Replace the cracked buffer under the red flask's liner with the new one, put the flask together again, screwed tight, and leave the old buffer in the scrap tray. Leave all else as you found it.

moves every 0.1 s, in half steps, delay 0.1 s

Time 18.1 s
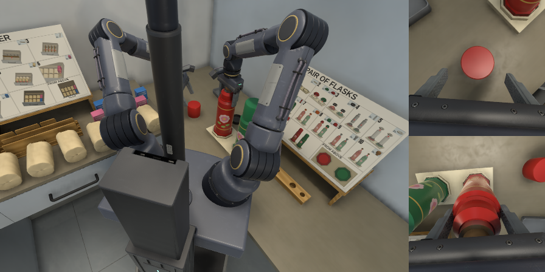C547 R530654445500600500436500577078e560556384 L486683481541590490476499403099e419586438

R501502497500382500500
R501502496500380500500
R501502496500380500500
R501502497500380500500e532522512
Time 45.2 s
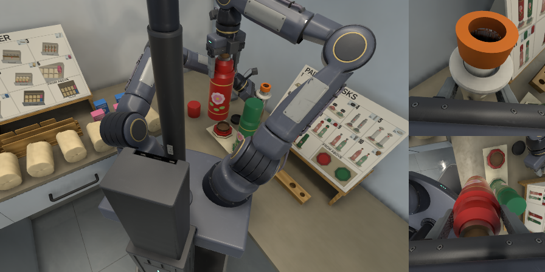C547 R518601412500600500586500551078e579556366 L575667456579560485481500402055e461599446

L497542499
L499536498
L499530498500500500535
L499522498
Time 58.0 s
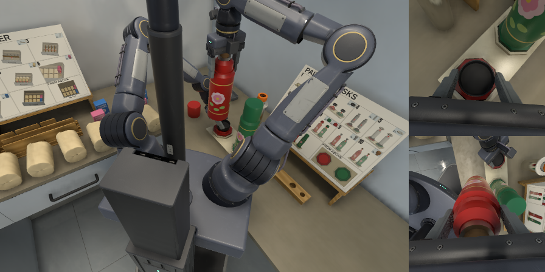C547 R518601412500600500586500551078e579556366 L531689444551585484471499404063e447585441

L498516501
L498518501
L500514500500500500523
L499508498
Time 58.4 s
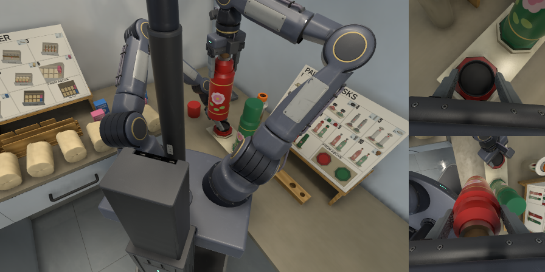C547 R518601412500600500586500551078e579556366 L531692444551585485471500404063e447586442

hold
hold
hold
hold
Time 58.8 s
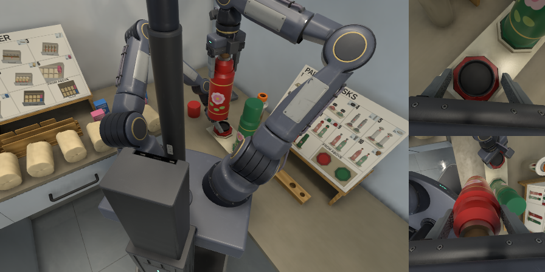C547 R518601412500600500586500551078e579556366 L531693444551585484471500404086e447587442

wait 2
L488478502
L479458505501500497500
L484442514500498494500
L503440520497498491504
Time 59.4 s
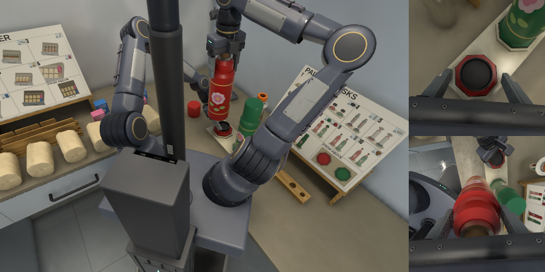C547 R518601412500600500586500551078e579556366 L529687445552584485471501404086e444584441

L540442531494496481500
L572446537493492473500
L582440542492490469500
L576430544491490467500
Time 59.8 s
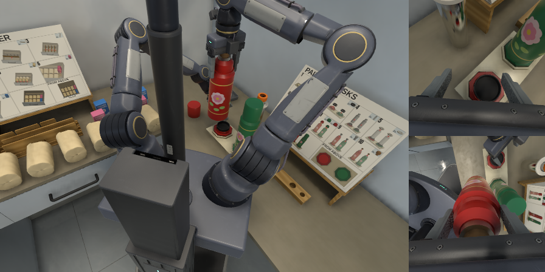C547 R518601412500600500586500551078e579556366 L538676452564575484475501403088e439586442

L566432539493490468500
L557450529495492474500
L549474515497496484500
L539498504499498492500
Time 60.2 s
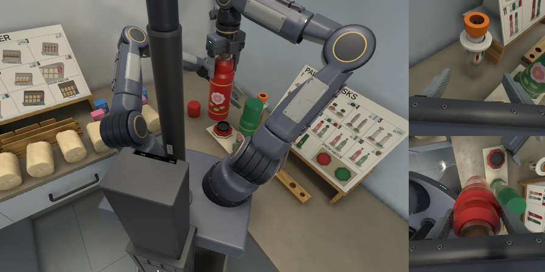C547 R518601412500600500586500551078e579556366 L551664460578561485481500402090e438594446

L524506496
hold
hold
hold
L520514495498500501500
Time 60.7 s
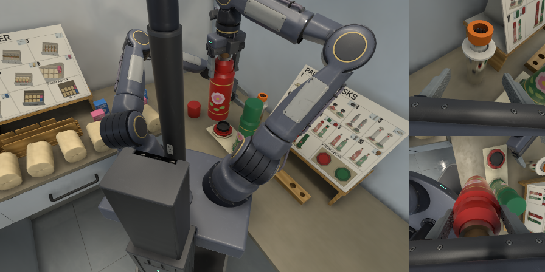C547 R518601412500600500586500551078e579556366 L555665460579559485481501402090e441597447

L541530490
L559544486
L563546485
L559544486
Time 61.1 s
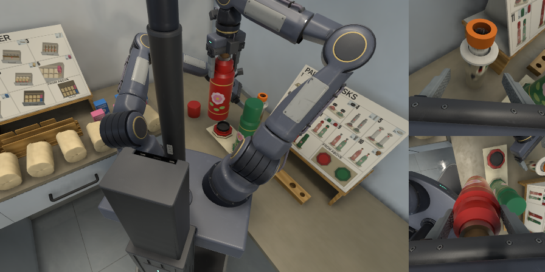C547 R518601412500600500586500551078e579556366 L562670459579560484481500402090e448602448

L552538486500498500460
L539530491500498500460
L527520493502500499460
hold
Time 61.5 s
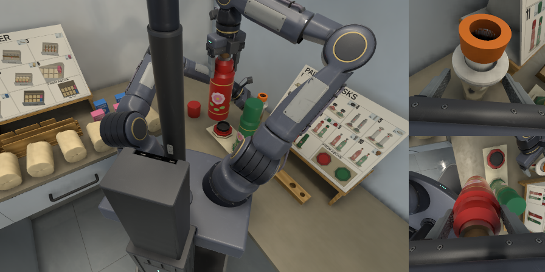C547 R518601412500600500586500551078e579556366 L573679456579560485481499402090e459609448

L503502497
L499498498500500500464
hold
hold
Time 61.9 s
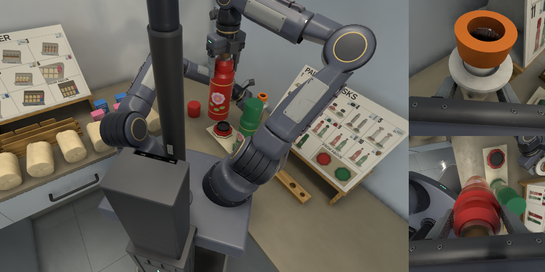C547 R518601412500600500586500551078e579556366 L575680456579560485481500402055e461610448

hold
hold
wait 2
L497476499
L497452499
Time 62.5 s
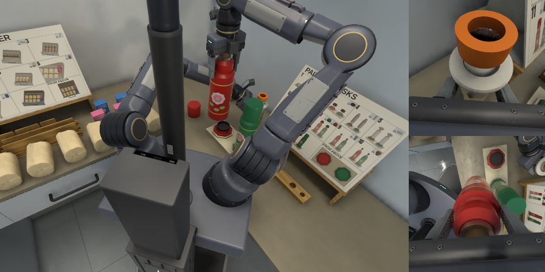C547 R518601412500600500586500551078e579556366 L575680456579560485481500402055e461610448

L499426498
L497414497
L485408494499502498500
L467410490499506498500
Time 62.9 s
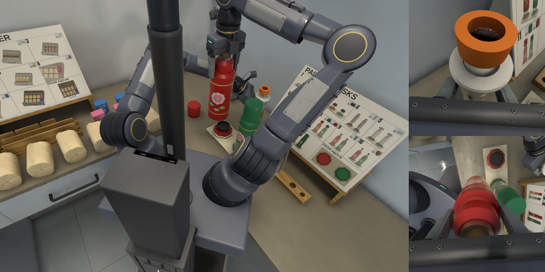C547 R518601412500600500586500551078e579556366 L575668456579560485481500402055e460601446

L440436485500512500500
L416464478500516500500
L400478473500520500500
L394480469500522500500
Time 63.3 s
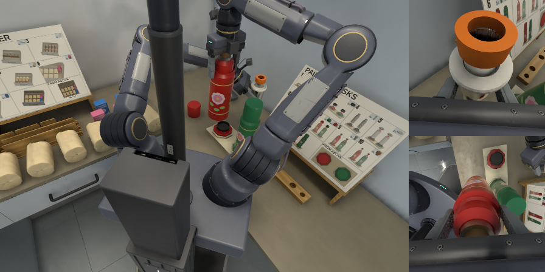C547 R518601412500600500586500551078e579556366 L565655453578560480475500403055e448592444

L397474465500522500500e416482489
L400468467499522498500e418480482
L411476469499520498500e430486482
L423492473498518501500e442498486
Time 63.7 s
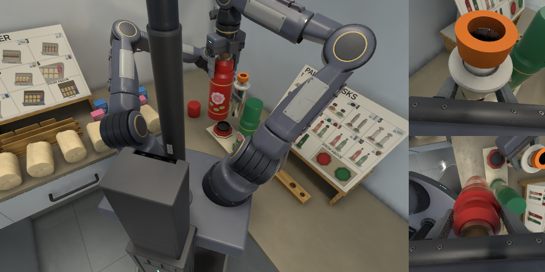C547 R518601412500600500586500551078e579556366 L544650447574559469461500408055e431588442

L451512481498512501500
L475524488500506500500
L492518494
hold
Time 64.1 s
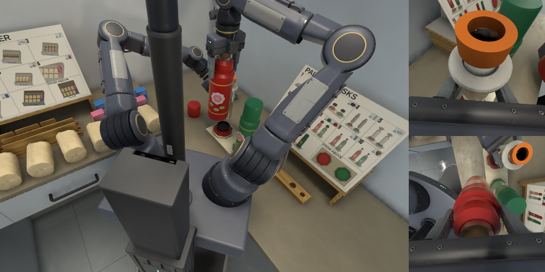C547 R518601412500600500586500551078e579556366 L533651443571559462453500412055e422588440

L499500498
hold
hold
hold
L499520498
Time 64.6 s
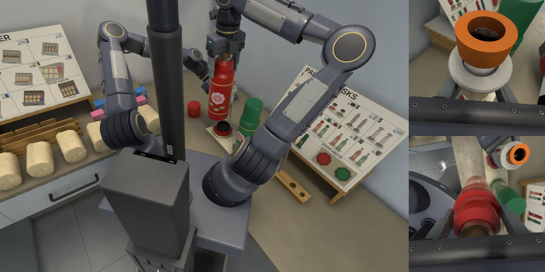C547 R518601412500600500586500551078e579556366 L533652443571559462453500412055e422589441

L499542498
L497558499
L499556498
L499550498
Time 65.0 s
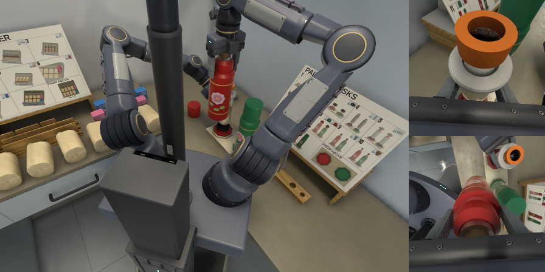C547 R518601412500600500586500551078e579556366 L533661443571559462453500412055e423593443

L499540498
L499528498
L499520498
L499510498
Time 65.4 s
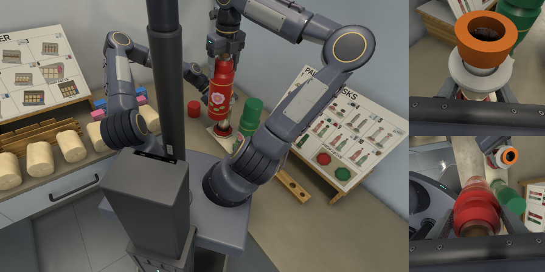C547 R518601412500600500586500551078e579556366 L533669443571559462453500412055e423599445

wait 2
L499500498500500500540
L499500498500500500540
L499500498500500500540
L499500498500500500540
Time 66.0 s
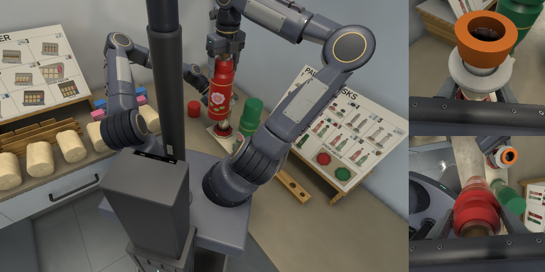C547 R518601412500600500586500551078e579556366 L533670443571559462453500412055e423600446

L499500498500500500537
L499498498
hold
hold
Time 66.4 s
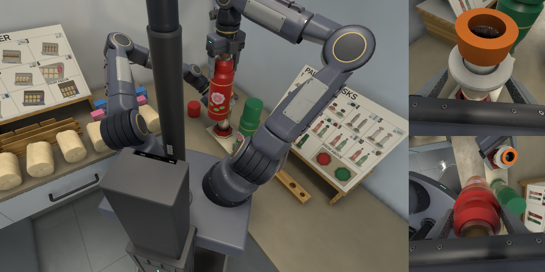C547 R518601412500600500586500551078e579556366 L533670443571559462453500412100e423600446

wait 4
L491490503
L475478513
L457462521
L444452528500502500500
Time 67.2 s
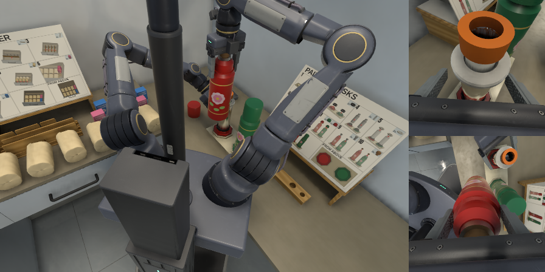C547 R518601412500600500586500551078e579556366 L530668444571559462453500412100e422599445

L434452535501500502500
L433468544504498507500
R504496507500502500500 L435500552507494514500
R510490524500506500500 L438542561510488522500
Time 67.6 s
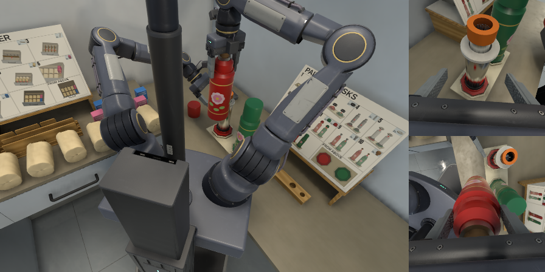C547 R518601412500600500586500551078e579556366 L518660452570561463454500411100e413593439

R518484547500510500500 L440570565512484528500
R527480567500514500500 L437572568515482533500
R531478578500516500500 L430558568515482533500
R535476583503518501500 L419544572514482533500
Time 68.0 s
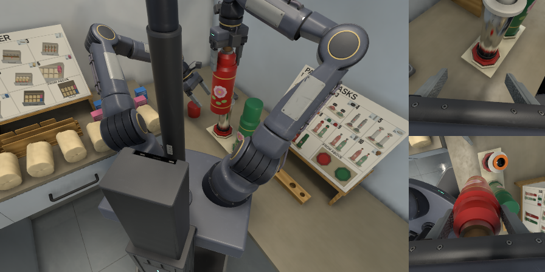C547 R521598421500600499589500546078e579558372 L505671465561575475463499407100e413590438

R533480584502520499500 L420540570511484532500
R531486578502518499500 L437544555510486528500
R526494565502514499500 L462550536506490519500
R519502544502510499500 L489548517504494511500
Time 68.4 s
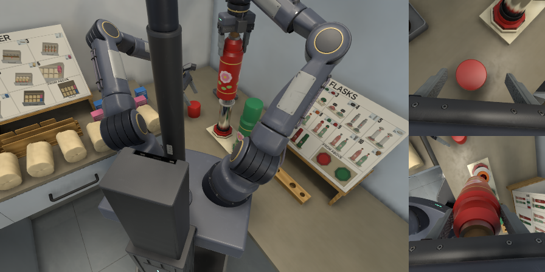C547 R527595438500600499594500534078e576561382 L490680479545588487473500404100e417587438

R510504522 L503534503
R504502505 L506514498
hold
hold
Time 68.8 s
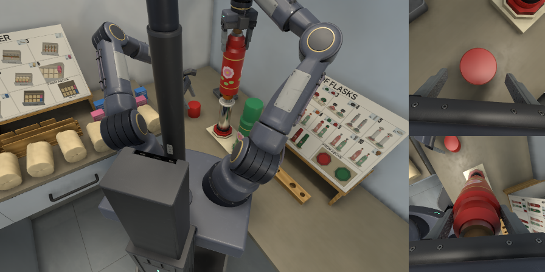C547 R530596445500600500596500529078e575563386 L489688481541591490476500403100e420590440

hold
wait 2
L501500497
hold
hold
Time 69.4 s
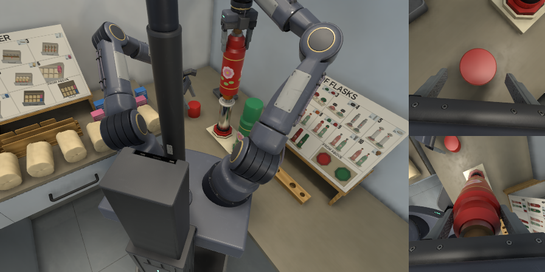C547 R530596445500600500596500530078e575563386 L489688481541591490476500403100e420590440

hold
R501516496
R501534496
R501550496498500501500
R499556496
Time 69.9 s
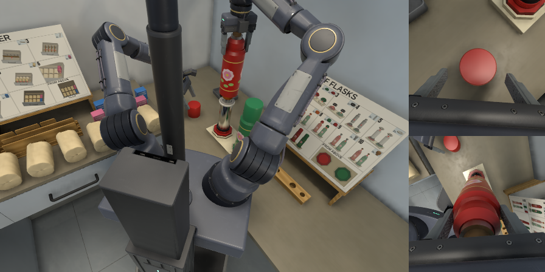C547 R530599444501600500596500530078e576564385 L489688481541591490476500403100e420590440

R499552496
R501542496
R501542496e515514507
R501554497
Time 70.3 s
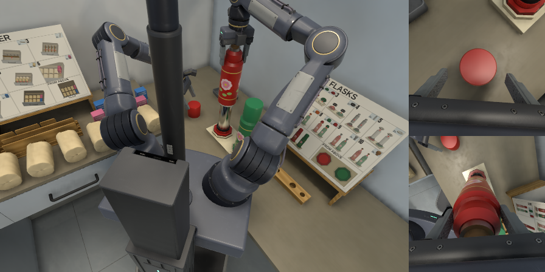C547 R530610444500600499596500530078e579565385 L489688481541591490476500403100e420590440

R499572498
R499590498
R499600498
R501600497
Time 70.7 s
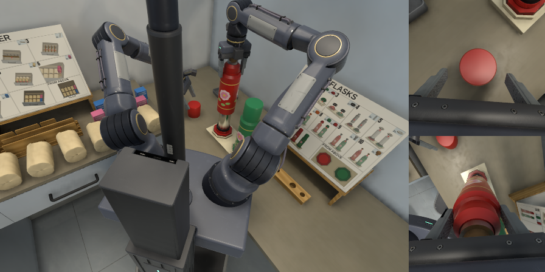C547 R530624444500600499596500529078e583569387 L489688481541591490476500403100e420590440

R501582496
R501564496
R499542498
R499530498
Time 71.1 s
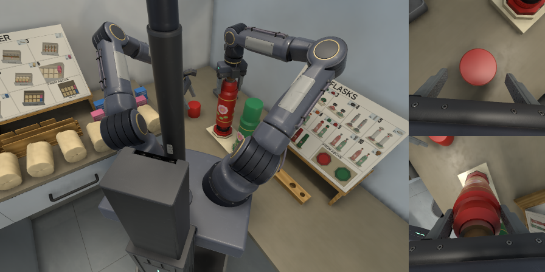C547 R530642444500600499596500529078e585574390 L489688481541591490476500403100e420590440

R499514498
hold
hold
hold
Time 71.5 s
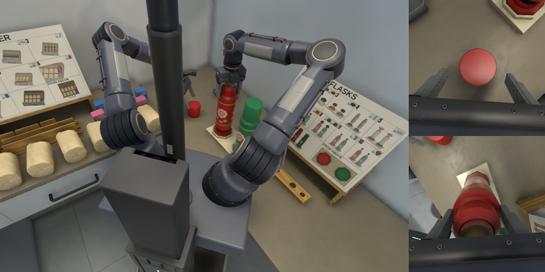C547 R530647444500600499596500529078e586575391 L489688481541591490476500403100e420590440

R501508497e504512507
R502520499
R502526499
R499520498
R499512496
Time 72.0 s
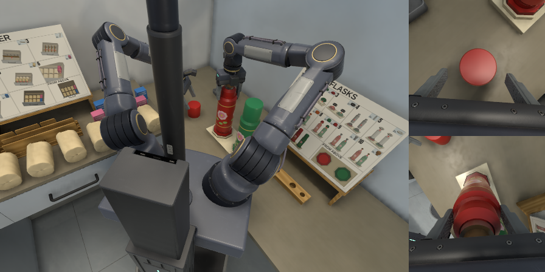C547 R530650444500600499596500529078e586577392 L489688481541591490476500403100e420590440

hold
hold
R501502497500550500500
R501502497500600500500
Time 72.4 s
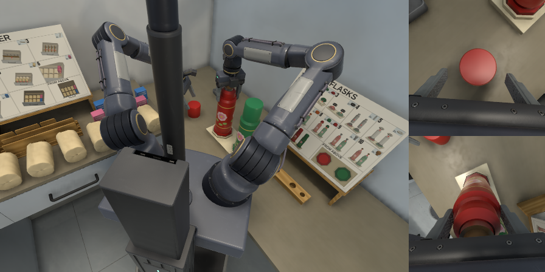C547 R530652444500600499596500529078e586578392 L489688481541591490476500403100e420590440

R499502496500628500500
R499502496500628500500e480474492
R499504496500628500500
R499504496500626500500
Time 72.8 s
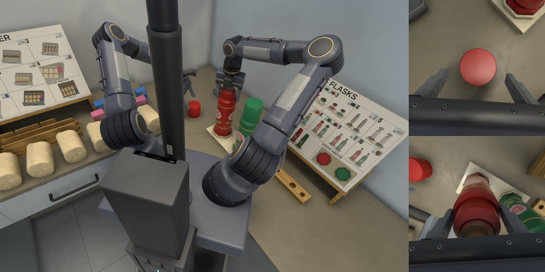C547 R530652444500600499589500454078e583572390 L489688481541591490476500403100e420590440

R499502496500630500500
R501502497500632500500
R499504498500630500500
R499502498500628500500e477482493
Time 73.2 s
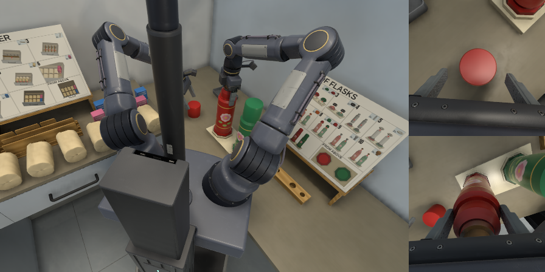C547 R530652444499600500519500402078e577566388 L489688481541591490476500403100e420590440

R499502498500628500500
R501502497500630500500
R499502496500628500500
R499502496500628500500
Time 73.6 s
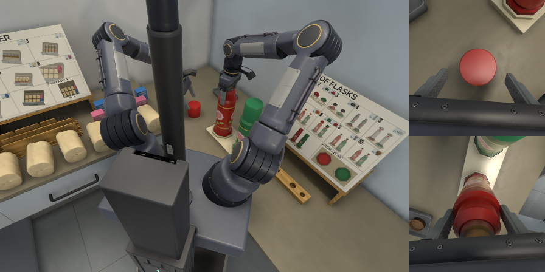C547 R530652445499600500435500424078e572562386 L489688481541591490476500403100e420590440

R499502498500628500500
R501502497500628500500
R501502497500630500500
R501502496500630500500e474490498
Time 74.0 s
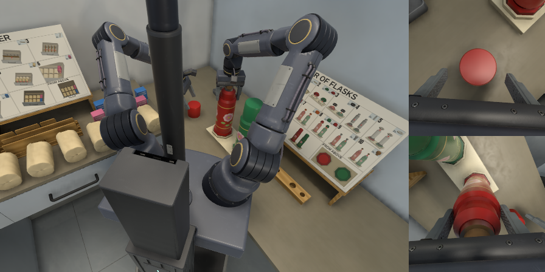C547 R530652445500600500400500503078e566558384 L489688481541591490476500403100e420590440

R499502498500626500500
R501502497500622500500 L502498499
R501502497500604500500
R501504496500576500514
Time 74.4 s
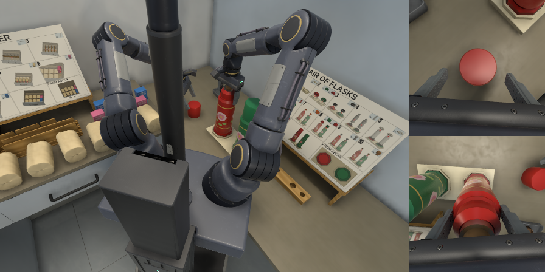C547 R530652445500600500439500579078e560555383 L489688481541591490476500403100e420590440

R501504497500542500500
hold
hold
R499498496500500500500
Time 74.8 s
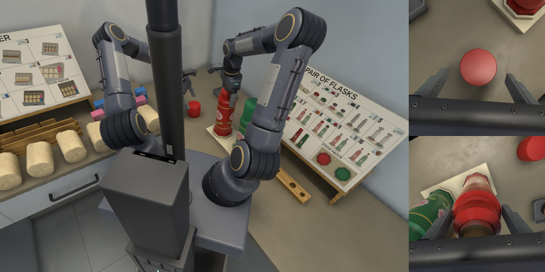C547 R530653445500600500471500596092e557554382 L489688481541591490476500403100e420590440

hold
R499498496500492500500
R501500497500450500500
R501500497500404500500
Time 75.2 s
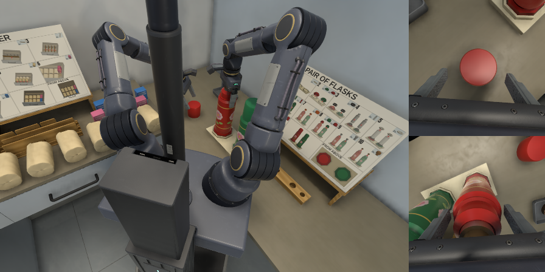C547 R530653444501600500469500595092e557554382 L489688481541591490476500403100e420590440

R502498499500378500500
R499498498501372502500
R499498498500374500500e535518511
R501500497500372500500
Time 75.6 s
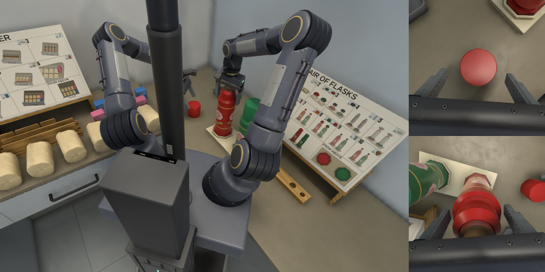C547 R530653445500600500412500548092e562556383 L489688481541591490476500403100e420590440

R502498499500372500500
R499498498500374500500
R499498498500372500500
R499500498500372500500
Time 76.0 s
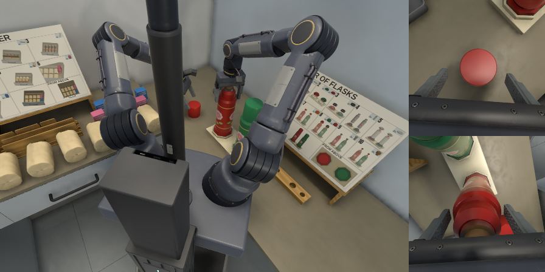C547 R530653445500600500408500461092e569560385 L489688481541591490476500403100e420590440

R501500497500372500500
R499500496500372500500e532526512
R501498496500374500500
R499498498500372500500
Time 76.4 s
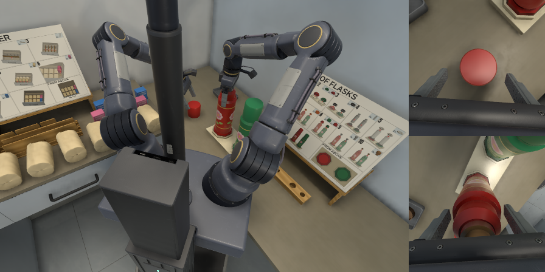C547 R530653444500600500473499404092e575564387 L489688481541591490476500403100e420590440

R500498500502372499500
R499500498502374499500
R501500497500374500500e528532514
R501500497500372500500
